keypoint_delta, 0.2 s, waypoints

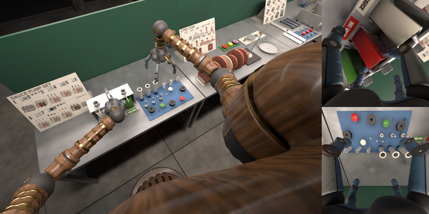R -3 697 729, 0 100 0, -97 0 25, 179, tips 0 -99 179, 99 0 179, 0 99 179, -100 0 179. L -338 841 523, -38 66 65, -86 0 -50, 55, tips 0 37 178, 115 0 177, 0 -37 178, -116 0 177. Base. Camera 1774, 0 86 51, 100 0 0

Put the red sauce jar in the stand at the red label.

R456518481485500504515499496t500506500i489500500m500488500r510500500 L499500500497501499505501503t500501500i500500500m500499500r500500500 B500500500
